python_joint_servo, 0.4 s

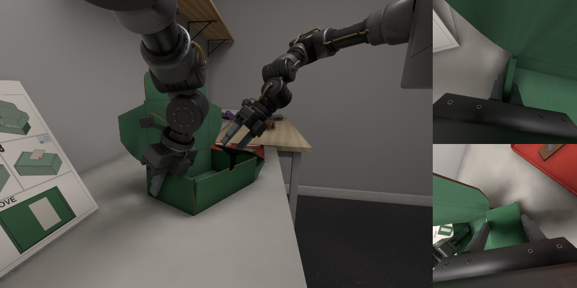R joints 86 33 -116 116 -32 -42 -8, 535 -118 884, 54 35 -77, -16 -85 -50, 69. L joints 82 23 -112 95 -53 -33 -34, 591 155 828, 46 -4 -89, -17 -99 -4, 10. Torso joints 758. Base. Camera 225 539 1052, 47 -85 -22, -87 -49 1
right.servo_j([1.493, 0.568, -2.019, 2.029, -0.555, -0.726, -0.137])
right.gripper.move(0.069)
left.servo_j([1.434, 0.407, -1.951, 1.660, -0.917, -0.584, -0.592])
left.gripper.move(0.010)
torso.move(0.758)
base.move(0.000, 0.000, 0.000)

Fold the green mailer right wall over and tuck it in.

right.servo_j([1.530, 0.390, -2.007, 1.943, -0.769, -0.748, 0.055])
right.gripper.move(0.058)
left.servo_j([1.423, 0.391, -1.960, 1.642, -0.914, -0.615, -0.592])
left.gripper.move(0.006)
torso.move(0.756)
